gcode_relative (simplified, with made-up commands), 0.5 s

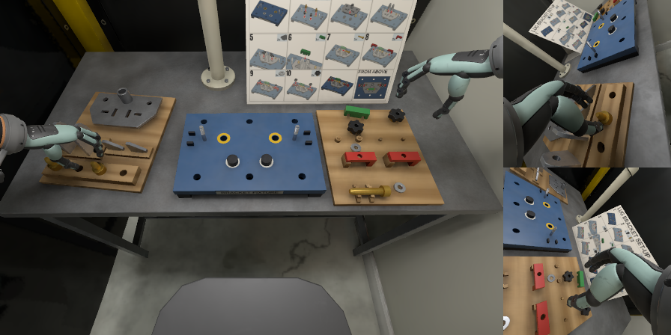R 481 -315 194, 0 -1 -100, 76 65 -1, 60, tips 13 3 104, 18 76 105, 3 76 105. L 422 356 89, 0 0 -100, -72 70 0, 37, tips 13 -15 105, 20 -64 105, 5 -65 105. Base. Head 0 50. Camera 156 0 509, 50 0 -87, 0 -100 0

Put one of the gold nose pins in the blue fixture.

T1 G91 G1 X0.0 Y0.0 Z0.0 A0.0 B0.0 C0.0 S60.1
T2 G91 G1 X0.0 Y0.1 Z-37.7 A0.0 B-0.5 C-0.5 S37.0
